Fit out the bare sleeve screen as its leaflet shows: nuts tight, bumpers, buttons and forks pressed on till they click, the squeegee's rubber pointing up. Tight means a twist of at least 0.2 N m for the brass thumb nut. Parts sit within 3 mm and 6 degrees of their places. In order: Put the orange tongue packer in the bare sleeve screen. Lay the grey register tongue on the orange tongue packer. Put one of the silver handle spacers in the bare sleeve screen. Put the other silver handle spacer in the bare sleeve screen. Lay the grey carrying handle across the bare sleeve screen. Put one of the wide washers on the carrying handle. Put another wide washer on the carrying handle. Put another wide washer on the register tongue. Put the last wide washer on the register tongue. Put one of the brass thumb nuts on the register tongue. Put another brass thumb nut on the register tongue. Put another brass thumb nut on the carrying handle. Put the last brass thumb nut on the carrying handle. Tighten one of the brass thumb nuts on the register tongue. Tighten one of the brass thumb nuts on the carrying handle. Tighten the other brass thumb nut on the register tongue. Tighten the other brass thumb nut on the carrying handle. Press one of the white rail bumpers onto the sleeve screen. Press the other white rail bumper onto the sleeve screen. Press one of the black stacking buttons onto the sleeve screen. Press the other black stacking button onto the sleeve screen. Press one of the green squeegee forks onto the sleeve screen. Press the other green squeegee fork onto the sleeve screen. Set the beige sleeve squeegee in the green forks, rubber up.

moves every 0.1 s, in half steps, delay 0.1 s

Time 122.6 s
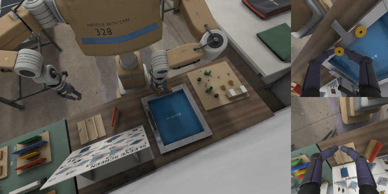C566 R396670329500600500600500500004t500489646i500510646e347588331 L508693346500600500593500462023t500519646i500480647e557610353

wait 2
L504502502
L505504503
L504506502
L502508501
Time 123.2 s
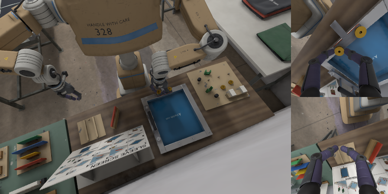C566 R396670329500600500600500500004t500489646i500510646e347588331 L508694346500600500593500462023t500519646i500480647e557611353

L501510503
L503510504
hold
Li500508498
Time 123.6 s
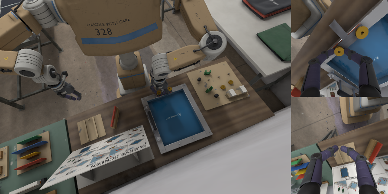C566 R396670329500600500600500500004t500489646i500510646e347588331 L508696346500600500593500462022t500519646i500480646e557612354

L501500503t500494498i500509497
Lt500493498i500511497
Li500510497
Lt500497499i500504499
L501496503t500501500i500499500
Lt500503500i500497500
L501496503t500505500i500495500
L504486502t500509500i500491500
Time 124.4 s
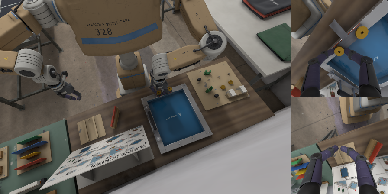C566 R396670329500600500600500500004t500489646i500510646e347588331 L508696346500600500593500462026t500521646i500479646e557612354

L505472503t500507500i500493500
L530468507i500496500
L559472513500498500500
L584480517
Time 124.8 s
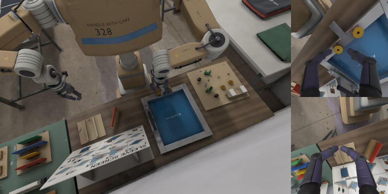C566 R396670329500600500600500500004t500489646i500510646e347588331 L511692346500600500593500462041t500529646i500472646e560609354

L598488519500496500500
L606494521
L604498520502496501500
L604498520503496499500
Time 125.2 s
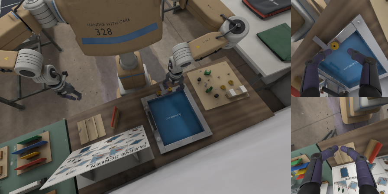C566 R396670329500600500600500500004t500489646i500510646e347588331 L534689350499600500594500465041t500529646i500472646e583605370

L605498519501494498500
L605498519498494499500
L604498520498494499500
L604498520500496500500
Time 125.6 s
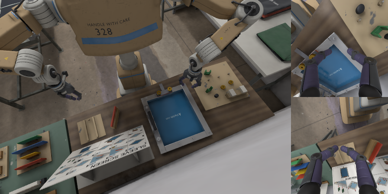C566 R397670329500600500600500500004t500489646i500510646e347588331 L557689354499600500595501469041t500529646i500472646e595602388

L605498519500494500500
L603498520501494498500
L603498520501496498500
L605496519498496499500
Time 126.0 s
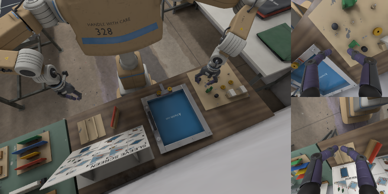C566 R397670329500600500600500500004t500489646i500510646e347588331 L580689358499600501596501472041t500529646i500472646e600598403

L603496520498494499500
L603498520499494497500
L601500519499496497500
L596506519
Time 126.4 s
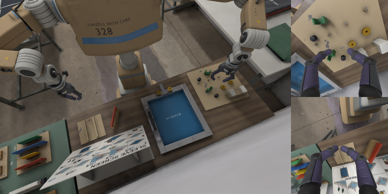C566 R397670329500600500600500500004t500489646i500510646e347588331 L600689361499600500597501476041t500529646i500472646e601597409

L590514518501496498500
L570526514
L543536509
L518534505499500497500
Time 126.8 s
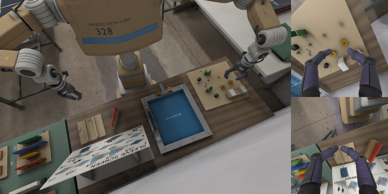C566 R397670329500600500600500500004t500489646i500510646e347588331 L621694365499600501598501478041t500529646i500472646e601599406

L504528502
L497516501
hold
hold
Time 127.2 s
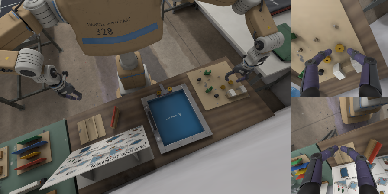C566 R397670329500600500600500500004t500489646i500510646e347588331 L622700365499600500598501478041t500529646i500472646e600601405

L496498503t500497500i500503500
L496508503t500496500i500504500
L495518504498500499500t500496500i500504500
L495520504t500496500i500504500
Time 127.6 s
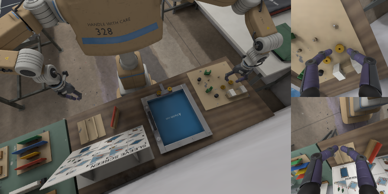C566 R397670329500600500600500500004t500489646i500510646e347588331 L622701365500600500598500478035t500526646i500474646e600602405

L496516503t500496500i500504500
L497508501t500496500i500504500
Lt500496500i500504500
Lt500496500i500504500
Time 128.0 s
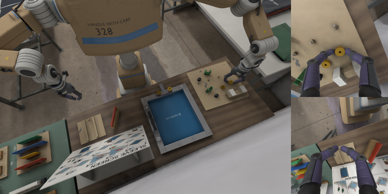C566 R397670329500600500600500500004t500489646i500510646e347588331 L622705365500600500598500478027t500522646i500478646e600604404

Lt500496500i500504500
Lt500501500i500501500
Lt500497499i500505499
Lt500493497i500511496
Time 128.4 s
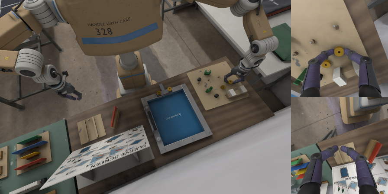C566 R397670329500600500600500500004t500489646i500510646e347588331 L622705365500600500598500478024t500519646i500479647e600604404

Lt500489496i500516494
L499482502
L496462503t500490497i500515495
L483448498
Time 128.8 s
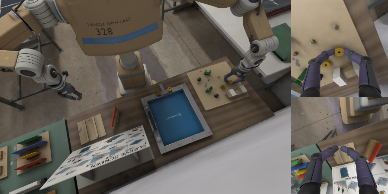C566 R397670329500600500600500500004t500489646i500510646e347588331 L622703365500600500598500478021t500518645i500481646e600602406

L463446490
L437454483
L414466475
L402480472
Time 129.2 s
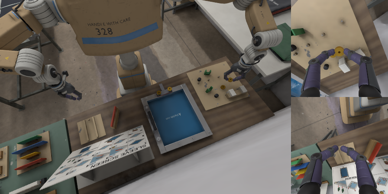C566 R397670329500600500600500500004t500489646i500510646e347588331 L612693362501600499598499478021t500518646i500481646e601598409

L401490469
L399494470
L396494471501502503500
L398494471
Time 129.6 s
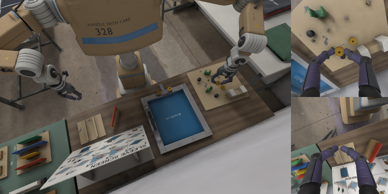C566 R397670329500600500600500500004t500489646i500510646e347588331 L593691356501600499598499478021t500518646i500481646e600600404

L396494471
L397494469
L397494469
L396494471
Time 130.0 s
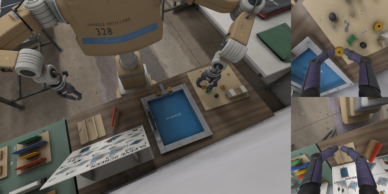C566 R397670329500600500600500500004t500489646i500510646e347588331 L569690348500600500597500477020t500518646i500481646e594605388

L396494471
L400494471
L400494471
L398494471
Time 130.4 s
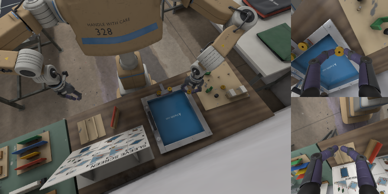C566 R397670329500600500600500500004t500489646i500510646e347588331 L549690342500600500597500477020t500518646i500481646e586608376

L400494471
L400494471500502500500
L399494472
L399494472
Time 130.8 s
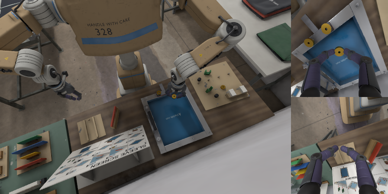C566 R396670329500600500600500500004t500489646i500510646e347588331 L527689335500600500597500477020t500518646i500481646e570607360

L399494472
L400494471
L405496471
L417500477
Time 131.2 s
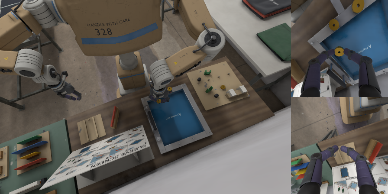C566 R396670329500600500600500500004t500489646i500510646e347588331 L502689328500600501597500477020t500518646i500481646e544606348

L432502483
L458506489
L484510496
L497508501
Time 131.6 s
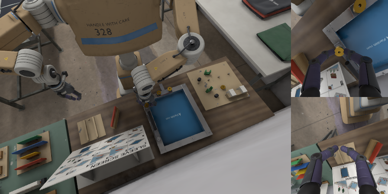C566 R396670329500600500600500500004t500489646i500510646e347588331 L489690324500600501597500477020t500518646i500481646e534607346

hold
hold
hold
hold
hold
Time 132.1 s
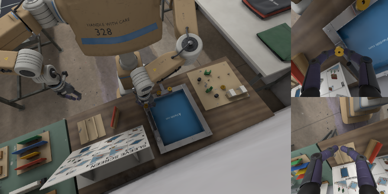C566 R396670329500600500600500500004t500489646i500510646e347588331 L489691324500600500597500477020t500518646i500481646e534607347

hold
L503498504
L504502505
L505506507
L503508506
L503508504
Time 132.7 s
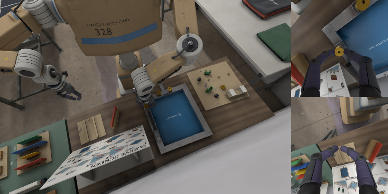C566 R396670329500600500600500500004t500489646i500510646e347588331 L490692324500600500597500477020t500518646i500481646e534608347

L501510503
L501510503
hold
hold
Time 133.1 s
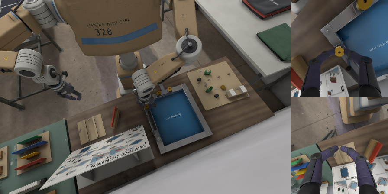C566 R396670329500600500600500500004t500489646i500510646e347588331 L490694324500600500597500477020t500518646i500482646e534609347

hold
Lt500493498i500509497
Lt500498499i500502499
L503498504t500502500i500499500
L503496504t500504500i500496500
L501490503t500507500i500493500
L501474503t500509500i500490500
L503456504i500493500
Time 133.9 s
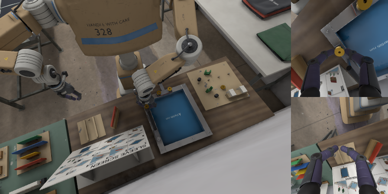C566 R396670329500600500600500500004t500489646i500510646e347588331 L490694324500600500597500477028t500523646i500478646e534609347

L503440504t500503500
L503438504
L501452503
L501470503i500500501
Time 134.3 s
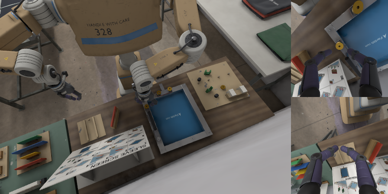C566 R396670329500600500600500500004t500489646i500510646e347588331 L490682324500600499597500477041t500529646i500471646e536599345

L503486504
L503494504
hold
hold
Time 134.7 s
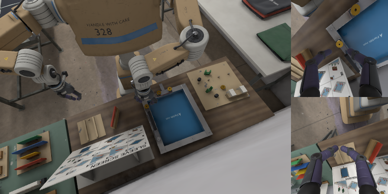C566 R396670329500600500600500500004t500489646i500510646e347588331 L490679324500600500597500477041t500529646i500471647e536597345

B501499498
B508496487
B517490470
B524485456
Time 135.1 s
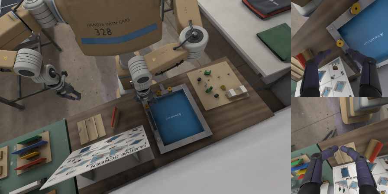C566 R394670329500600500600500497004t500489646i500510646e342588332 L487679322500600500597500474041t500529646i500471647e531597338

B528483450
B526485455
B519489467
B509495484
